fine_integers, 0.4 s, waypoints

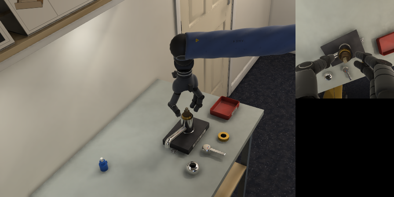R 863 -103 1009, -1 0 -100, 5 -100 0, 58, tips 0 -41 177, 15 39 178, -15 39 178. Camera -96 406 1896, 75 -27 -60, -41 -91 -10
86272,-10343,100926,31380,715,-98,5777,0,-4111,17656,1517,3912,17783,-1517,3921,17787

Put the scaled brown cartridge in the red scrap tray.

86214,-10244,100860,31342,956,25,5017,0,-3661,17656,1517,3462,17783,-1517,3471,17787
